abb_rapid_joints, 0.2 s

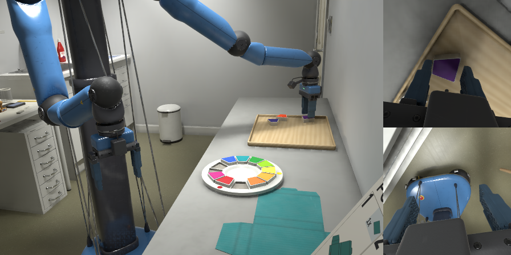R joints -12 4 110 0 -113 12, 439 -142 87, 0 0 -100, 0 -100 0, 94. L joints 66 46 35 0 -81 -3, 317 759 42, 0 0 -100, 90 -44 0, 45. Torso joints 735. Camera 1193 -393 474, -80 51 -32, 55 83 -6
T_ROB_R: MoveAbsJ [-11.6,3.5,109.7,0.0,-113.2,11.7], vmax, fine, tool0;
T_ROB_R: g_MoveTo 94.0;
T_ROB_L: MoveAbsJ [66.5,46.0,34.7,0.0,-80.9,-2.8], vmax, fine, tool0;
T_ROB_L: g_MoveTo 45.4;
Set_torso [735.4];

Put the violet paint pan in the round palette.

T_ROB_L: MoveAbsJ [66.6,44.6,37.2,0.0,-82.1,-2.4], vmax, fine, tool0;
